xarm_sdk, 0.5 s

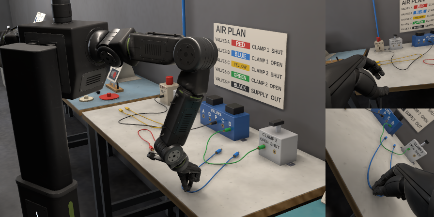R 102 -437 14, 0 0 -100, 100 -9 0, 0, tips 13 35 106, 20 39 105, 7 42 106, -8 36 47, -18 35 43. L 362 379 152, 4 -59 -81, -97 17 -17, 24, tips 13 -21 104, 20 -58 105, 6 -58 105, -8 -34 55, -18 -33 50. Base. Camera -903 -1084 688, 77 56 -32, 57 -82 -5
right.set_servo_cartesian([102.2, -436.7, 13.7, 179.8, -0.1, 84.8])
right.set_gripper_position(0)
right.move_thumb(13.2, 35.4, 105.6)
right.move_index(20.1, 39.3, 104.6)
right.move_middle(7.1, 41.7, 106.5)
right.move_ring(-8.4, 36.0, 46.9)
right.move_little(-18.2, 35.2, 43.0)
left.set_servo_cartesian([361.6, 379.1, 151.5, -167.8, -34.4, -106.7])
left.set_gripper_position(256)
left.move_thumb(12.7, -20.9, 104.2)
left.move_index(19.7, -57.9, 105.0)
left.move_middle(5.7, -57.7, 105.2)
left.move_ring(-8.1, -34.2, 55.4)
left.move_little(-18.1, -33.2, 49.6)
base.move(0.0, 0.0, 0.0)

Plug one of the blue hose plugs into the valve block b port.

right.set_servo_cartesian([99.1, -439.0, 12.6, 180.0, 0.0, 84.9])
right.set_gripper_position(4)
right.move_thumb(13.2, 38.4, 103.6)
right.move_index(20.1, 44.3, 105.6)
right.move_middle(6.1, 42.8, 104.5)
right.move_ring(-8.4, 34.9, 49.9)
right.move_little(-18.2, 35.2, 45.0)
left.set_servo_cartesian([361.6, 378.9, 151.6, -167.8, -34.3, -106.7])
left.set_gripper_position(257)
left.move_thumb(12.8, -20.7, 104.2)
left.move_middle(5.7, -58.4, 105.3)
left.move_ring(-8.1, -34.3, 54.9)
left.move_little(-18.1, -33.4, 49.3)
